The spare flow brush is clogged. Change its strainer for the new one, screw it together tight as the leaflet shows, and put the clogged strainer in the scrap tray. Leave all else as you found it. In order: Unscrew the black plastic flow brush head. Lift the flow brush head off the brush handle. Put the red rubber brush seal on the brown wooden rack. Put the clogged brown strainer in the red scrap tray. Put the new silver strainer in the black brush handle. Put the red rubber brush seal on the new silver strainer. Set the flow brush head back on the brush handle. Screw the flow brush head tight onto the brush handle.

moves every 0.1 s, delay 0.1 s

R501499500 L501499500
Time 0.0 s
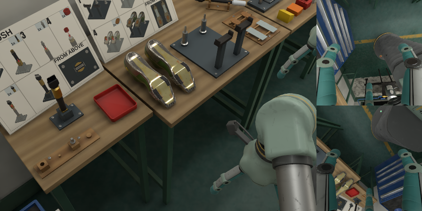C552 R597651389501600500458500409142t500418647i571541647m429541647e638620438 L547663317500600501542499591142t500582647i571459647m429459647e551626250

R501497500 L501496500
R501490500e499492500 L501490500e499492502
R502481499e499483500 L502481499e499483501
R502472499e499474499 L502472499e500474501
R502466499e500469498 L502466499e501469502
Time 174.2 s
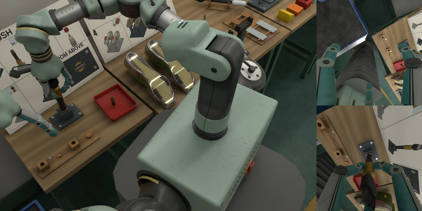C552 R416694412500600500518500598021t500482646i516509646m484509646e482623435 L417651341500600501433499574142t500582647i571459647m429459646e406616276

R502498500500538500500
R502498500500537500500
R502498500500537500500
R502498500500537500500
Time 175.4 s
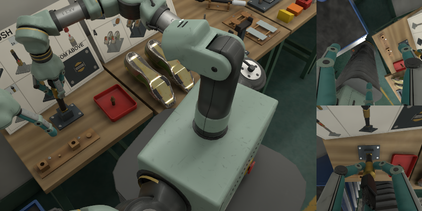C552 R416694412500600501599500513021t500482646i517509646m484510646e482625436 L417651341500600501433499574142t500582647i571459647m429459646e406615276

R502499500500537501500
R501499500500537500500
R501499500500538500500
R501499500500538500500t500508497i489497496m506492497
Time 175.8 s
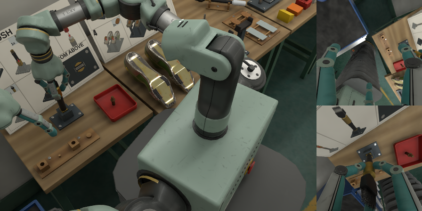C552 R415694412499600501596501472021t500482646i517508646m485510646e482626437 L417651341500600501433499574142t500582647i571459647m429459646e406615276

R502498500500538500500t500509496i487497495m507489496
R502498501500533500500t500510496i486497494m507487495
R502499500500494500500
Ri485498494
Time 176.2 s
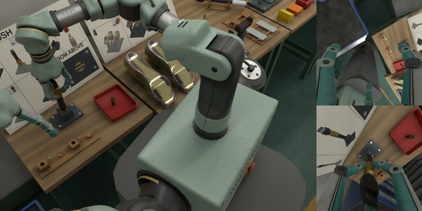C552 R415694412500600501577501436021t500482646i518507646m486512646e482627437 L417651341500600501433499574142t500582647i571459647m429459646e406615276

Ri485499494m506486495
hold
R501499500
Rt500513494i485494493m512486492
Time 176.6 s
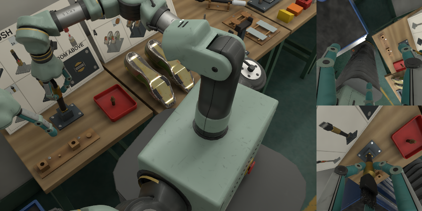C552 R415694412500600501585501448021t500482646i516509646m484510646e482626437 L417651341500600501433499574142t500582647i571459647m429459646e406615276

Rt500519490i477489486m520482485
Rt500521488i475488484m522481483
Ri475488484
R501499500500501500500
R501498500500504500500m521480484
R501498500500506500500
R501498500500508501500
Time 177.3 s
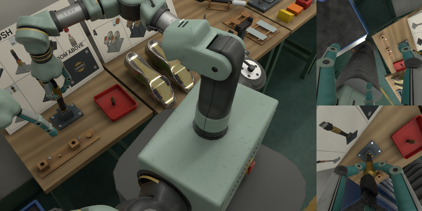C552 R415694412500600501585500447019t500483646i515509646m485510646e482626437 L417651341500600501433499574142t500582647i571459647m429459646e406615276

R501498500500509501500
R502498500500510501500
R501498500500510500500
R501498500500510500500t500520489m519478484
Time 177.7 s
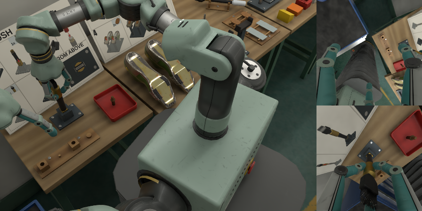C552 R415694412500600501580501440019t500483646i516508646m486511646e482627437 L417651341500600501433499574142t500582647i571459647m429459646e406615276

R501498500500510500500
R501498501500508500500
R502498501500506500500m518477484
R502498501500505500500
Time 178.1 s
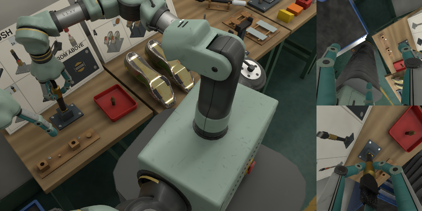C552 R415694412500600501574501432019t500482646i516508646m486511646e482627437 L417651341500600501433499574142t500582647i571459647m429459646e406615276

R502498501500504501500
R501498500500504501500
R501499500500504500500i474490485m518476484
R501499500500504500500
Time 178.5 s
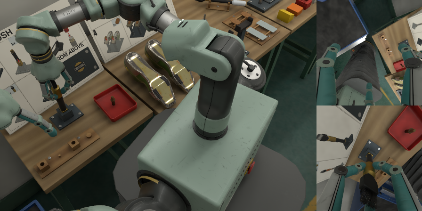C552 R415694412500600501571501429019t500482646i516508646m486511646e482627437 L417651341500600501433499574142t500582647i571459647m429459646e406615276

R501499501500504500500
R502499501500504500500
R502499501500504500500i473491485m517475484
R502499501500504500500
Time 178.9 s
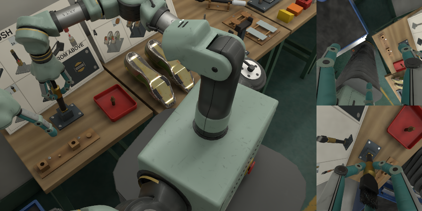C552 R415694412500600501568501427019t500482646i516508646m486511646e482627437 L417651341500600501433499574142t500582647i571459647m429459646e406615276

R502499501500504500500
R502499501500504500500
R502499500500499500500t501521489i473492484m517474483
hold
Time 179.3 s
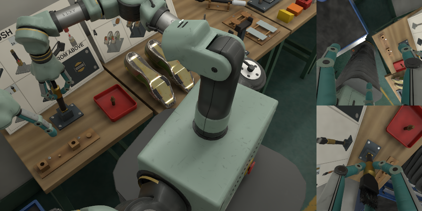C552 R415694412500600501566501425019t500482646i517507646m486511646e482627437 L417651341500600501433499574142t500582647i571459647m429459646e406615276

hold
hold
hold
Rt501525485i469491480m521473479
Rt501527483i466489477m524472476
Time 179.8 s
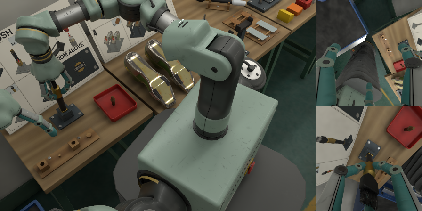C552 R415694412500600501568501427019t500482646i516508646m485510646e482627437 L417651341500600501433499574142t500582647i571459647m429459646e406615276

Rt501528483m524471475
Rt501528483
R502499501500503500500t501527484
R502499501500505500500
R502499500500507500500t501527483i466489476
R502498499500507500500t501526484i465486475m527484480
R502498497499507501500t501520488i470480476m526504488
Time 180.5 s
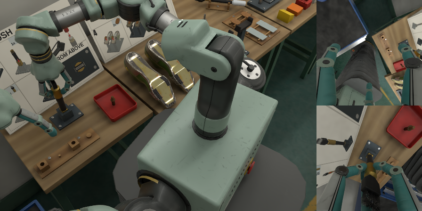C552 R415694413500600502565501424014t500489643i511512645m489487637e482627437 L417651341500600501433500574142t500582647i571459647m429459646e406615276

R500497495499506501500t501517490i474479478
R500497494499506501500
R500497494500506500500t501515490i473477476
R501497494500506501500t501515490m524505487
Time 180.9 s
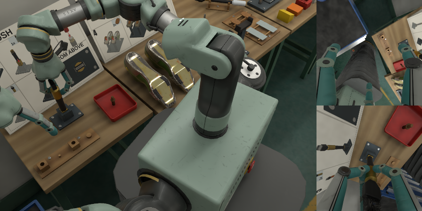C552 R416694414500600501559501419010t500493642i509512644m491487637e482627437 L417651341500600500433500574142t500582647i571459647m429459646e406615276

R500497494500506501500t501515491
R500497494499506501500t501515491m525505487
R500497494499506501500
R500497494499506501500t501514491i473478476m524505488
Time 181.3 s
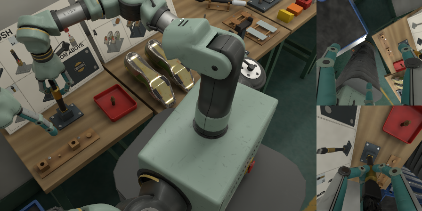C552 R416694414500600501552501415009t500493642i510511644m491487637e482627437 L417651341500600500433499574142t500582647i571459647m429459646e406615276

R500498494500506501500
R500498494500506500500
R500498494500505500500
R500498494499504500500
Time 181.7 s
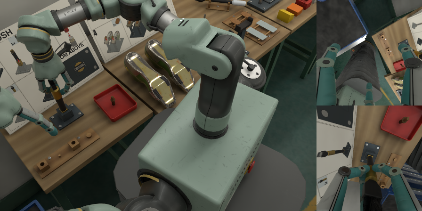C552 R416694414500600501547501412009t500493642i510510644m491487637e482627437 L417651341500600500433500574142t500582647i571459647m429459646e406615276

Rt501514491i472478475m524505487
hold
Rt501514491m525505486
hold
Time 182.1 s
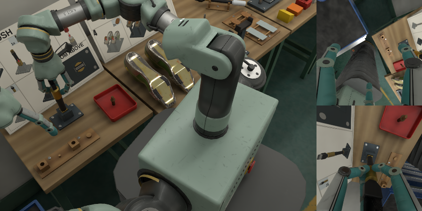C552 R416694414501600501543501410009t500493642i510510644m491487637e482627437 L417651341500600500433500574142t500582647i571459647m429459646e406615276

hold
R501499499500500500500
Rt501513492i472478475m526505485
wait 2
R501499500500500500500t501513492i473478475m527505483
hold
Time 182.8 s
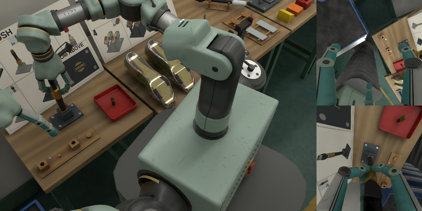C552 R416694414501600501543501410008t500493642i510509644m491487637e482627438 L417651341500600501433499574142t500582647i571459647m429459646e406615276

hold
Rt501512493i474477475
hold
R501499500500500500500
Rt501511493i474477475m528505482
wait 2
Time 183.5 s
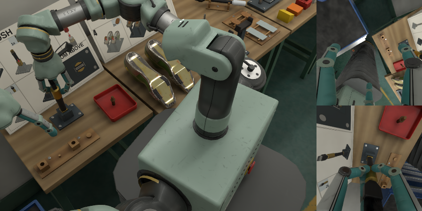C552 R416694415502600501543500410007t500494642i509509644m491488637e482627437 L417651341500600501433499574142t500582647i571459647m429459646e406615276

Rt500505497i485491489m518501489
Rt500499500i501507502m503500499
Rt500497501i505510505m498500501
Rt500496501i506510504m497501501
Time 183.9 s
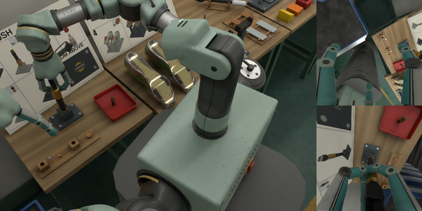C552 R416694415502600501543501410001t500495641i505500640m492488637e482627437 L417651341500600500433500574142t500582647i571459647m429459646e406615276

Rt500496501i507510504m497502501
Rt500493501i508509502m494507502
Rt500481503i517513502m486517506
Rt500479504i518510502m483518507
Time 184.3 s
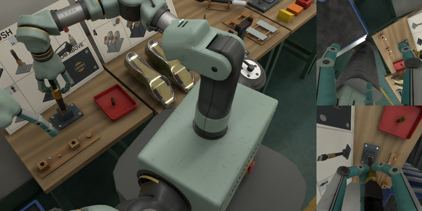C552 R416694415502600501543500410012t500490642i513509645m487489638e482627437 L417651341500600501433499574142t500582647i571459647m429459646e406615276

Rt500483503i512505501m485523507
Rt500491502i505500501m487522505
Rm495516502
Rm500505500
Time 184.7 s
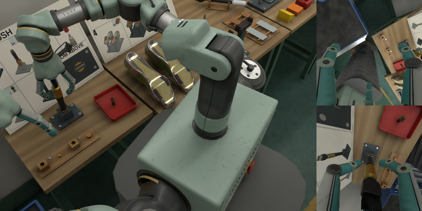C552 R416694414502600501543500410048t500469646i529518646m471512646e482627437 L417651341500600501433499574142t500582647i571459647m429459646e406615276

Rt500499500m503499500
hold
hold
hold
